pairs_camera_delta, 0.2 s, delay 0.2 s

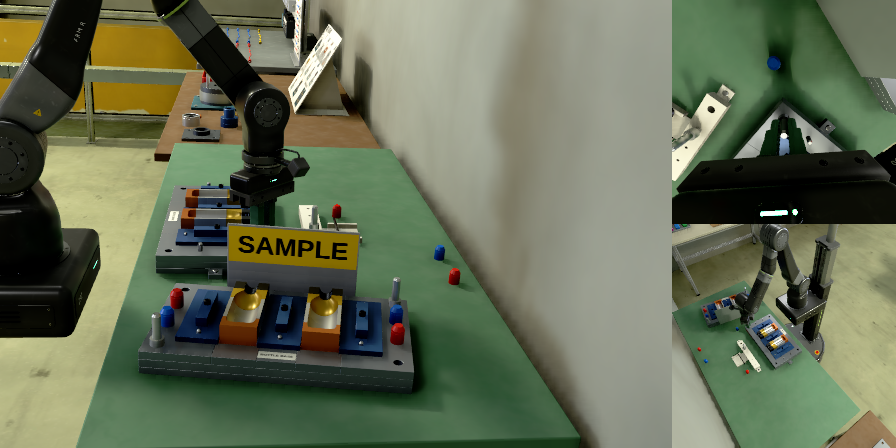R -127 21 1246, -4 93 36, -62 26 -74, 11. Base. Camera 1412, 6 -93 -37

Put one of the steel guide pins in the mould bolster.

position x=+0 y=+1 z=+1 grip=+13 | base forward=+0 left=+0 turn_left=+0.0
